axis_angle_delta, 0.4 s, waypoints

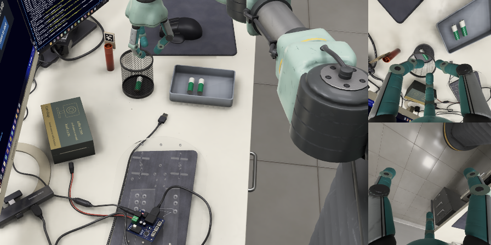R 518 -216 1038, 0 0 -100, 0 100 0, 142, tips 0 -82 147, 71 41 147, -71 41 147. L 552 547 874, 1 0 -100, 2 -100 0, 27, tips 0 22 146, 19 -11 147, -19 -11 146. Camera -431 359 1708, 67 6 -74, 12 -99 2

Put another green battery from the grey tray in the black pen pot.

right position: 0.0 -0.1 0.0; rotation: 0.85 -0.52 -0.05 0.1
left position: 0.9 -10.7 -3.7; rotation: 0.12 0.98 0.13 0.3; gripper: 2.8; index: 0.0 0.0 0.0; middle: 0.0 0.0 0.0
